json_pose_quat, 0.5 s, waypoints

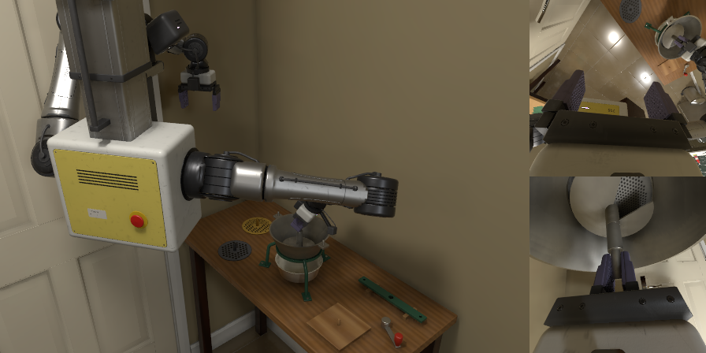R 391 -357 202, 15 48 -86, -95 30 0, 14. L 377 -43 604, 0 0 -100, 0 -100 0, 94. Base. Camera -912 -600 1069, 86 23 -46, 26 -97 -1
{"right": {"position": [0.391, -0.357, 0.202], "rotation": [0.210, -0.573, 0.777, 0.153], "gripper": 0.014}, "left": {"position": [0.377, -0.043, 0.604], "rotation": [0.000, -1.000, 0.000, 0.000], "gripper": 0.094}, "base": [0.000, 0.000, 0.000]}

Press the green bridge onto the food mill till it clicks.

{"right": {"position": [0.391, -0.359, 0.206], "gripper": 0.028}}
